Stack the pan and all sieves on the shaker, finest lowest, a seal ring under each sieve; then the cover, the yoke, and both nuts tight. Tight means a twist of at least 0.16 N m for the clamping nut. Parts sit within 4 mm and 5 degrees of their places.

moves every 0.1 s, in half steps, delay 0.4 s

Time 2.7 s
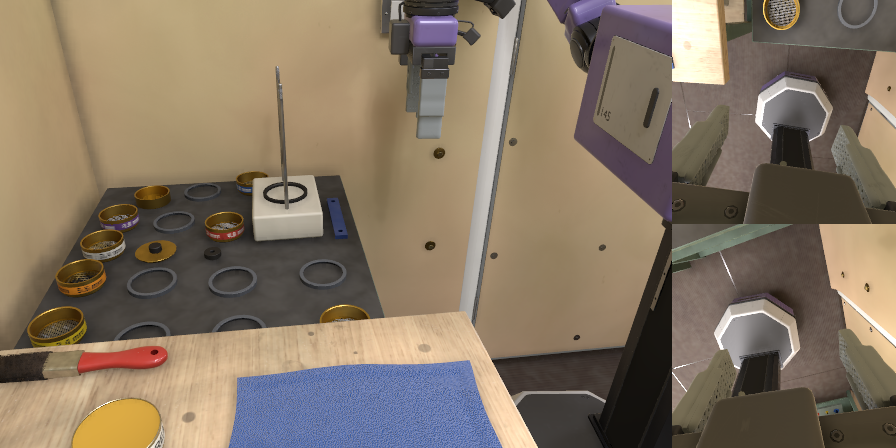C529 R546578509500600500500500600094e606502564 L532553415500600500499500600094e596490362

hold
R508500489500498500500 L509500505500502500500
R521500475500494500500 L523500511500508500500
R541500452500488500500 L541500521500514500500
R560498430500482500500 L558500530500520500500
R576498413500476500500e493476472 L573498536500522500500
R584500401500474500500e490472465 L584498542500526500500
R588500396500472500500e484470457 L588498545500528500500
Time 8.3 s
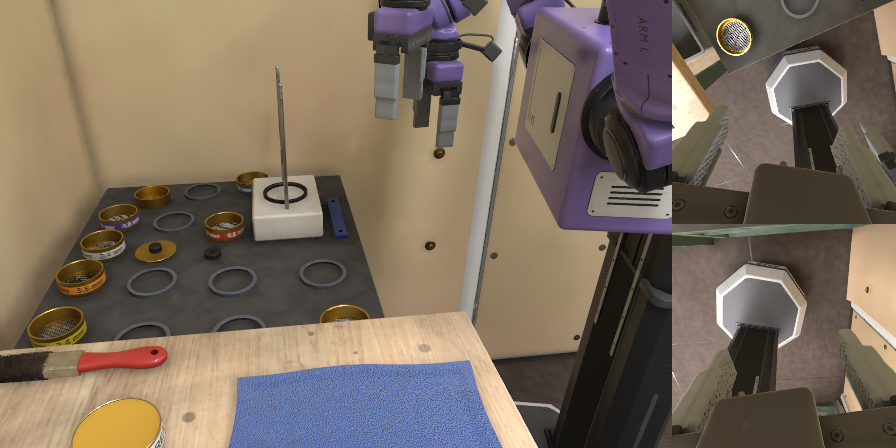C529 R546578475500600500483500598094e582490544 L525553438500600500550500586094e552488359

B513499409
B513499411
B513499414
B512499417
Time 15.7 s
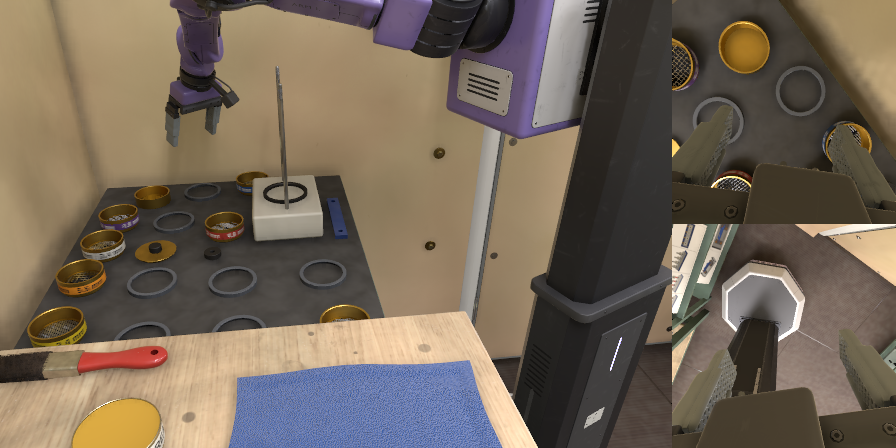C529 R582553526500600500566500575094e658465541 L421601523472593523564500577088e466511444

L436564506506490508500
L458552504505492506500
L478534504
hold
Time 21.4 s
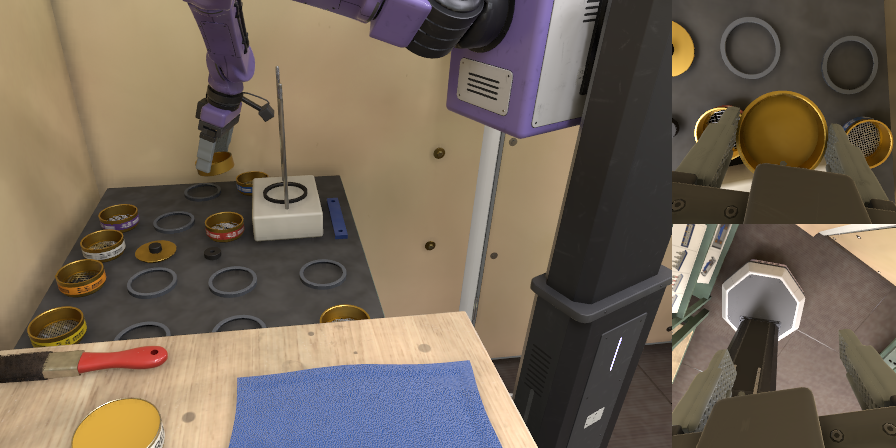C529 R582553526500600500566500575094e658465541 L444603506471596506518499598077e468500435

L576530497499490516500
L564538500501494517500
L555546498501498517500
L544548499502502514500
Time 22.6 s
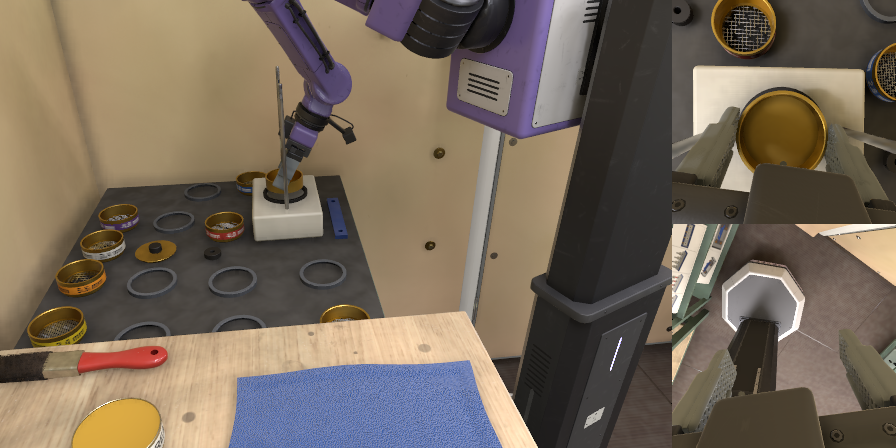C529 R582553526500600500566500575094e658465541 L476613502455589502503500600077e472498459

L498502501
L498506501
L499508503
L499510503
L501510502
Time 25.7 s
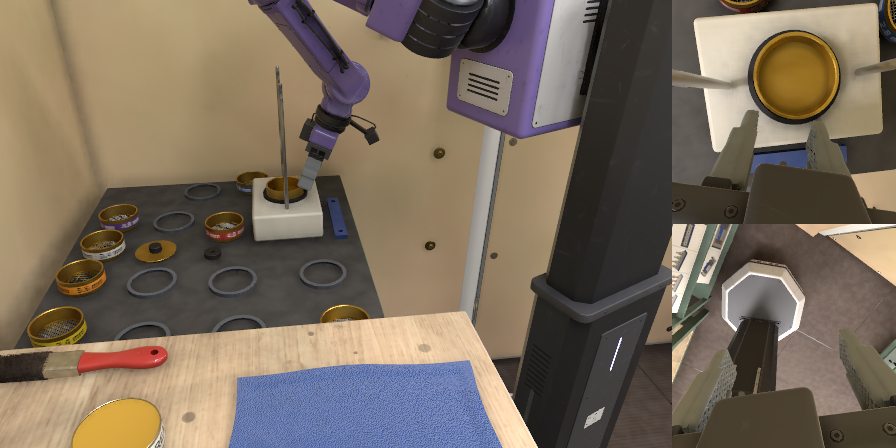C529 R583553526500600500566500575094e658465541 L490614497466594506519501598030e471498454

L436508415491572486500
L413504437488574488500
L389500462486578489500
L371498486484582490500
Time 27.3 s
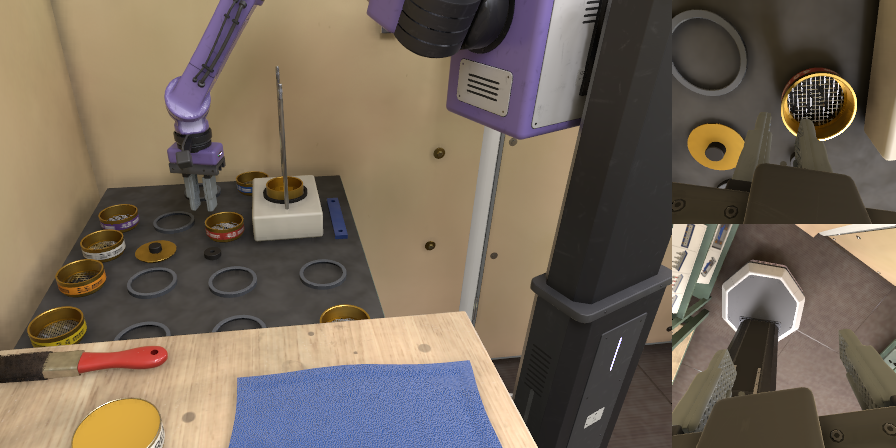C529 R582553526500600500566500575094e658465541 L434622489501600501597499477024e487503488

hold
L497500499501500502500
hold
hold
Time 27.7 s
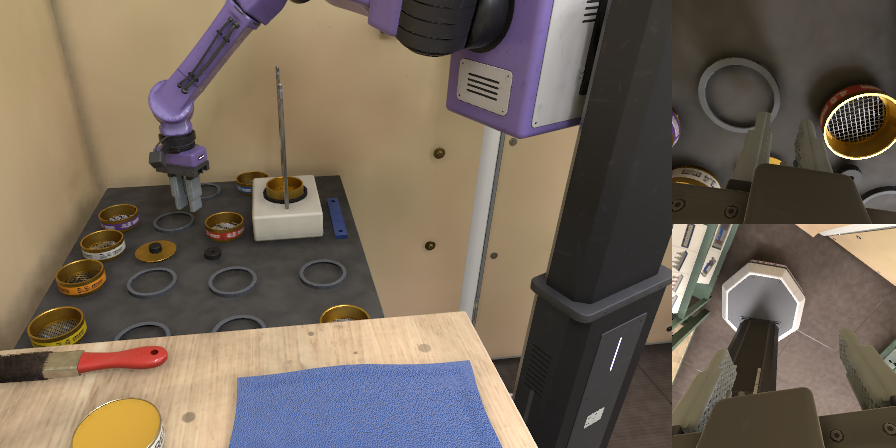C529 R582553526500600500566500575094e658465541 L427625494501600499593499463024e487512490

L494510501
L492520502
L490530502
L493534503
L496536502
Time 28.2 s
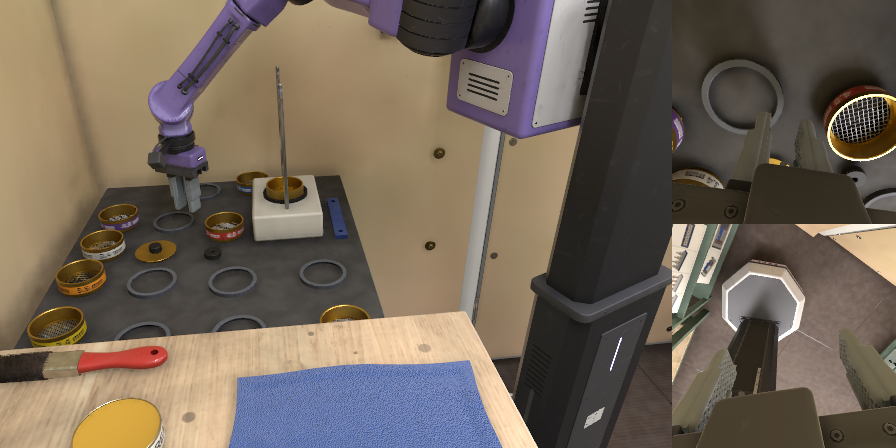C529 R582553526500600500566500575094e658465541 L427625494500600500593500463024e487513490

L500536500
L500534500
L502532499
hold
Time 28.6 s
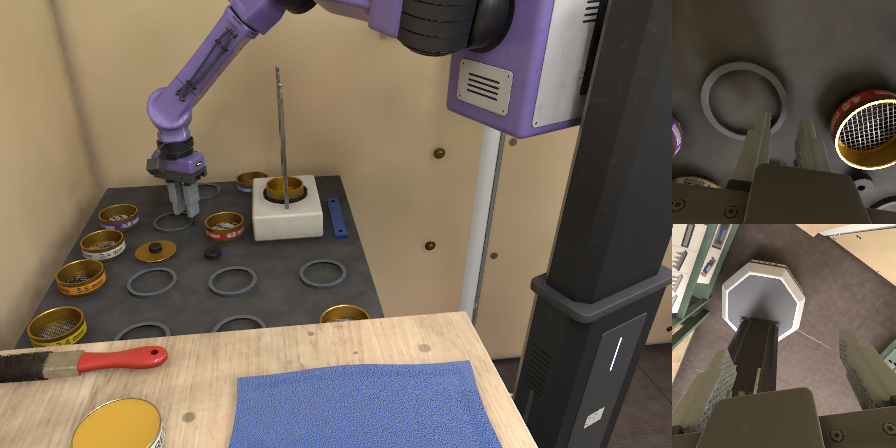C529 R582553526500600500566500575094e658465541 L425630494500600500593500463024e486518490

L500512500
hold
hold
hold
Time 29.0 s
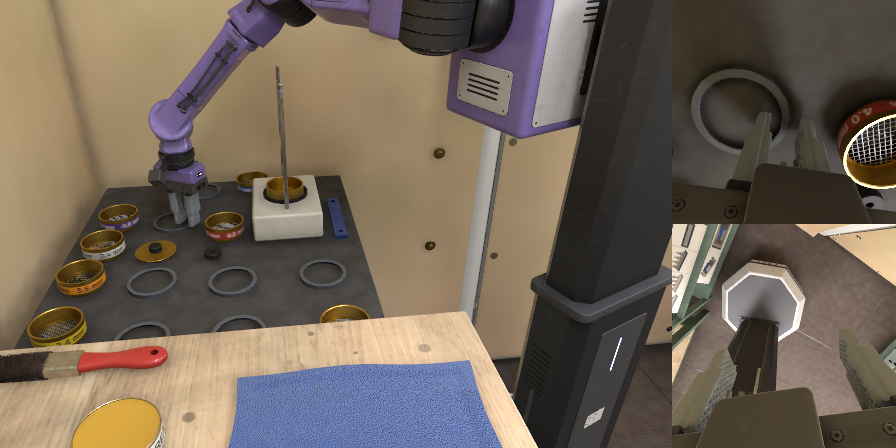C529 R582553526500600500566500575094e658465541 L425635494500600500593500463024e485522489

L500500500500500500483
hold
hold
hold
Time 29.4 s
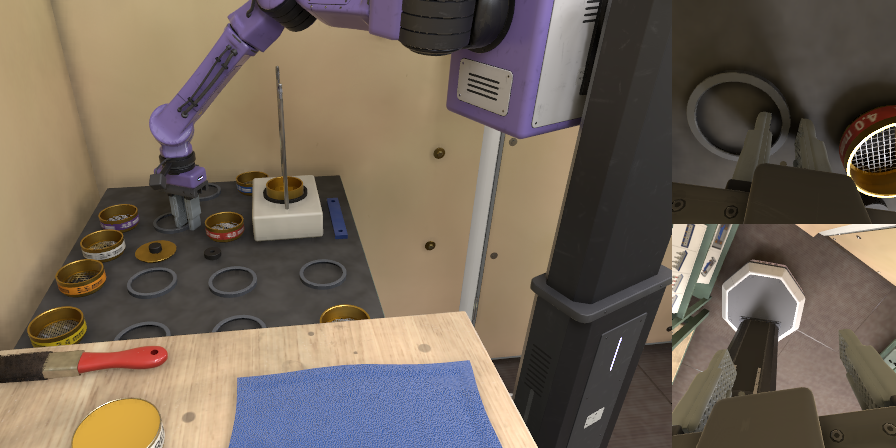C529 R582553526500600500566500575094e658465541 L425636494500600500593500463024e485523489

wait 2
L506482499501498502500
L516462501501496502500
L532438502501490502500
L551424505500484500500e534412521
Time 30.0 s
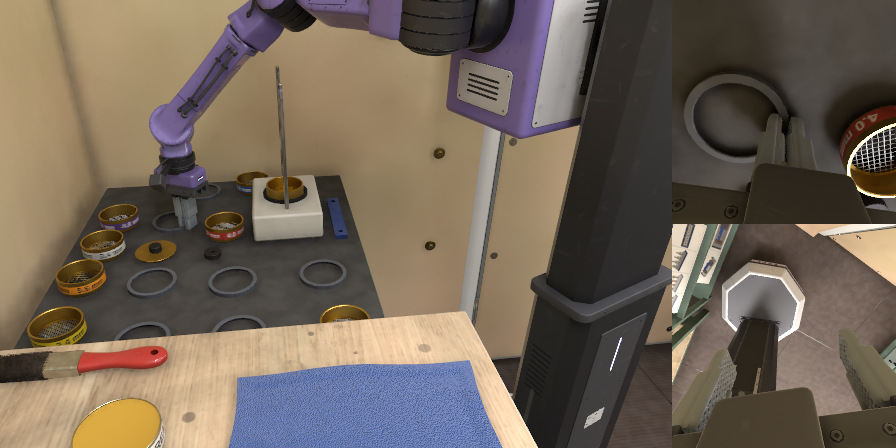C529 R582553526500600500566500575094e658465541 L425636494500600500593500463006e485523489

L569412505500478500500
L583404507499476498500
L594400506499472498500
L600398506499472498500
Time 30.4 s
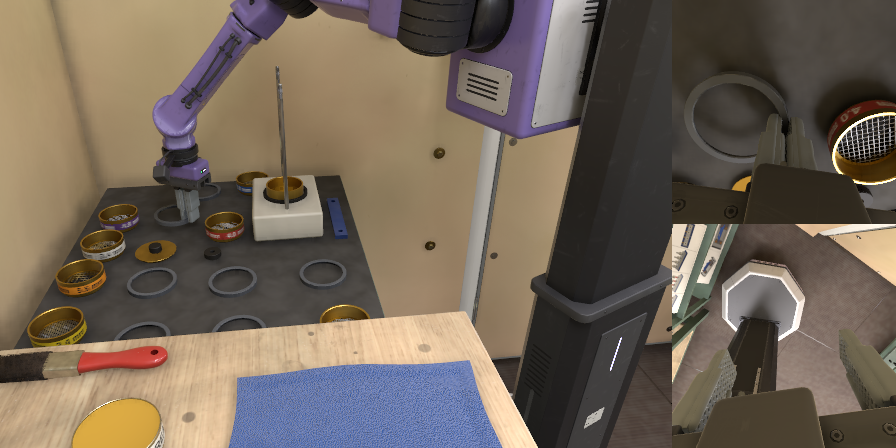C529 R582553526500600500566500575094e658465541 L429629495499600500594501467007e488514492

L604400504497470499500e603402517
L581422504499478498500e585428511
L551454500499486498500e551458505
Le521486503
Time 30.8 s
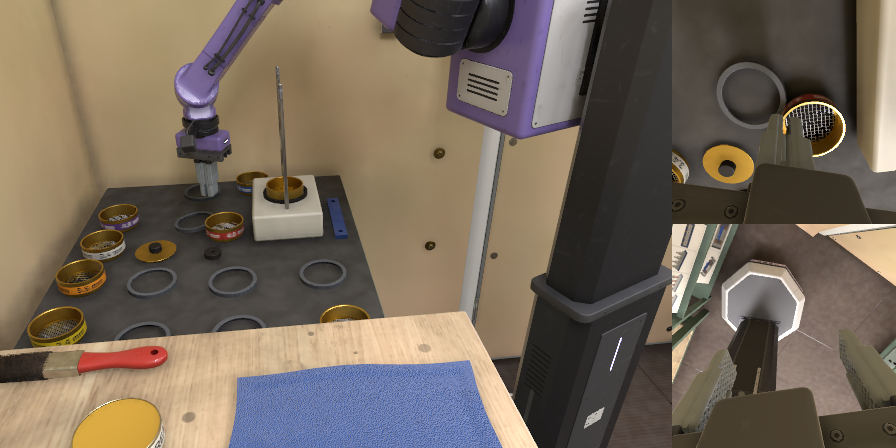C529 R582553526500600500566500575094e658465541 L442614496499600501598501480004e500497496

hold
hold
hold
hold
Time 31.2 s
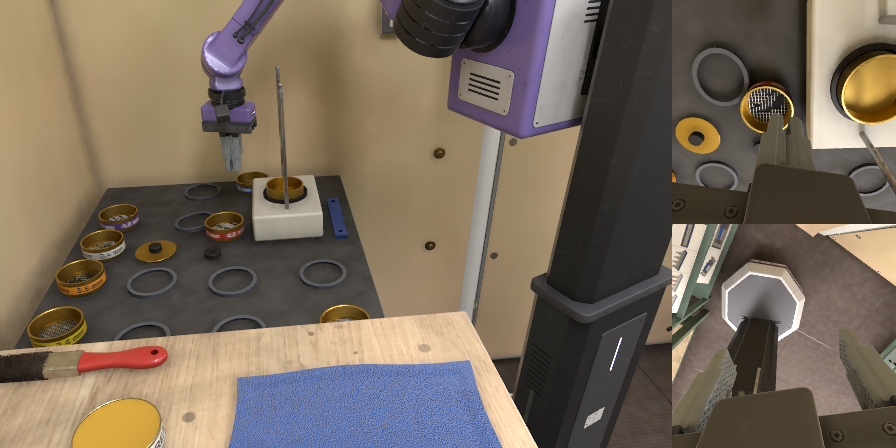C529 R583553526500600500566500575094e658465541 L453604496499600500599501490004e510488497

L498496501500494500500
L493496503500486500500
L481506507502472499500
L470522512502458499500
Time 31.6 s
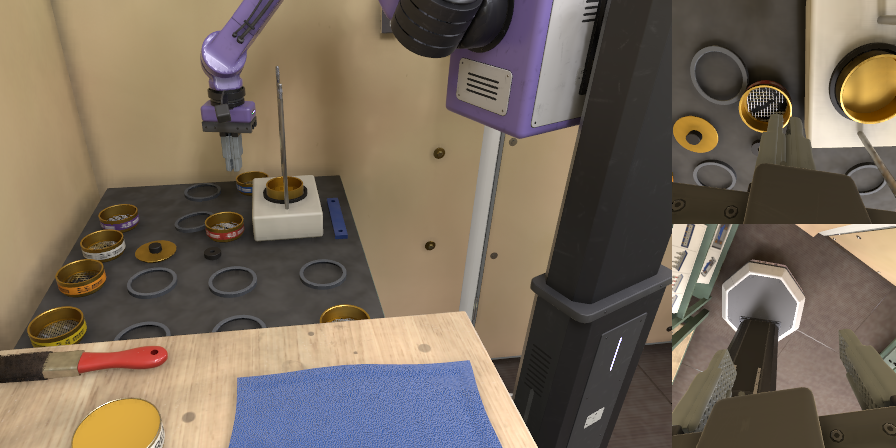C529 R582553526500600500566500575094e658465541 L453604496500600500600500490004e511488497

L459540517502440499500
L452552520502426499520
L447560523503418501500e471584518
L444564522503416501500e470584512
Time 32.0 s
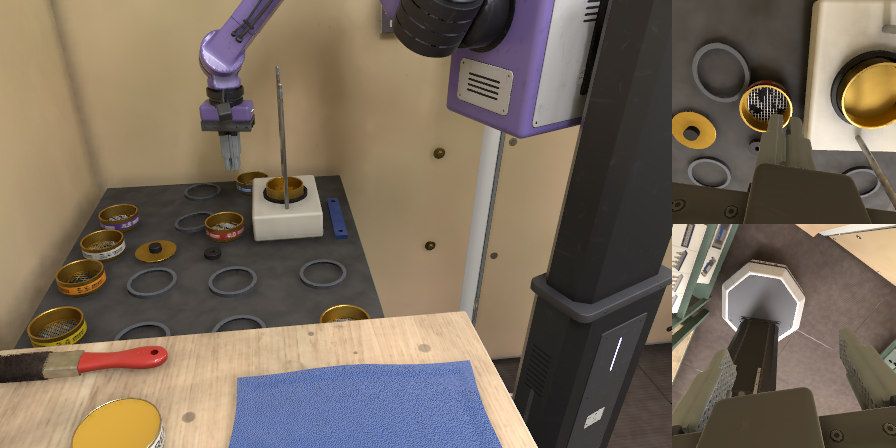C529 R582553526500600500566500575094e658465541 L451605497500600501600500502004e510490498

L448562520504420503500e470582507
L453558518503428501500e478576504
L463546515501442502500e481566502
L473536513501458502500
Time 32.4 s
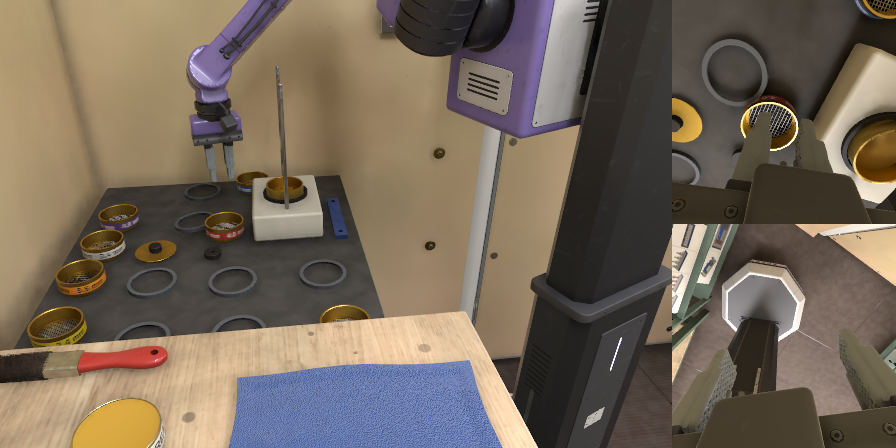C529 R582553526500600500566500575094e658465541 L443613500500600501590500543024e506503501

L483522506501476502500
L493512503
L498504501501496502500
L500500500
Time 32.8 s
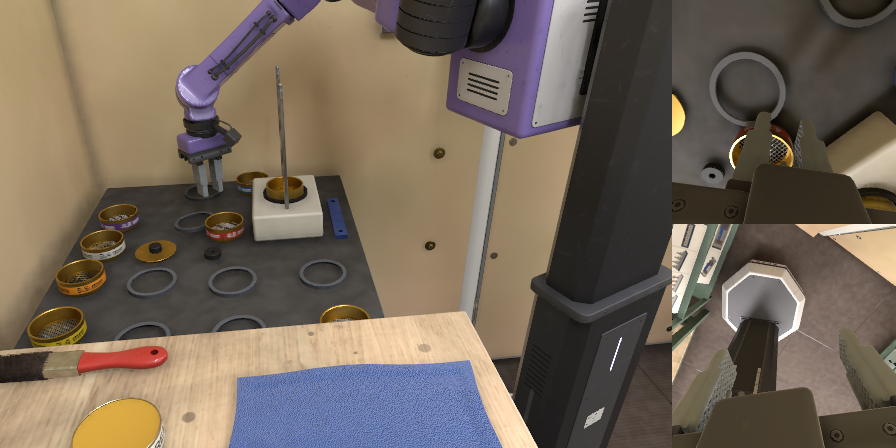C529 R582553526500600500566500575094e658465541 L436622503499600501570500571024e503514502

hold
hold
L500514500
L498530501
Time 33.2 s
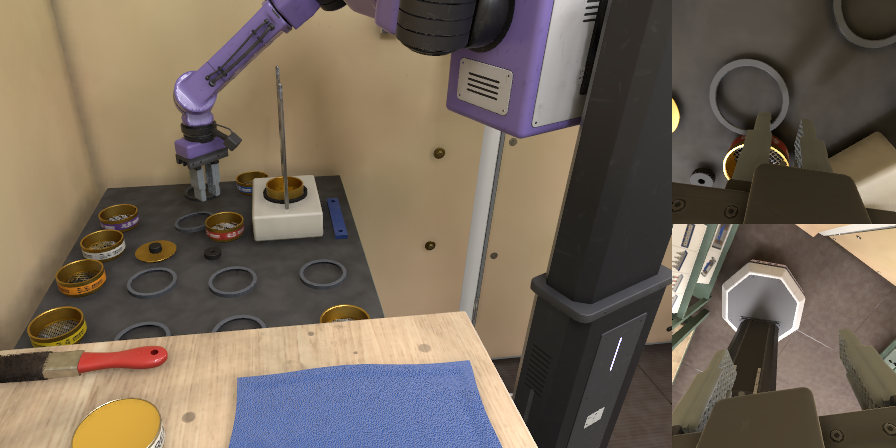C529 R582553526500600500566500575094e658465541 L435623503498600502566500575024e502516502

L498544501
L498550501
L498548501
L500542500
L500528500
